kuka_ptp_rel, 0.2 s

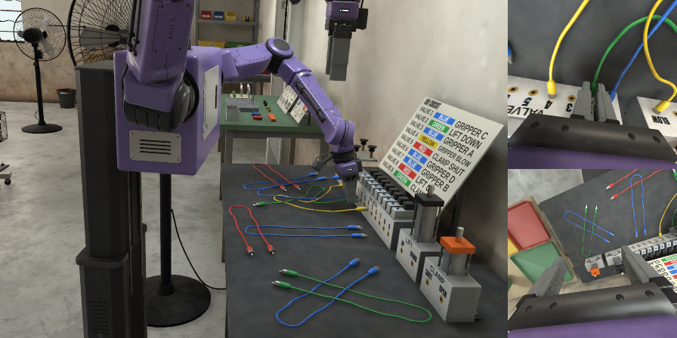R joints 170 32 42 105 5 -109 78, 391 -163 459, 0 0 -100, 0 100 0, 94. L joints 110 52 39 107 -91 -55 83, 518 292 44, 27 4 -96, -16 99 0, 12. Torso joints 829. Base. Camera 305 -1079 541, -6 95 -30, 100 8 5

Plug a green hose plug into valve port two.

R: PTP_REL {A1 -0.08, A2 0.01, A3 -0.02, A4 -0.06, A5 -0.04, A6 0.00, A7 -0.05}
L: PTP_REL {A1 -0.14, A2 -0.22, A3 0.09, A4 -0.51, A5 0.35, A6 0.13, A7 -0.44}
L: GRIP(0.1)
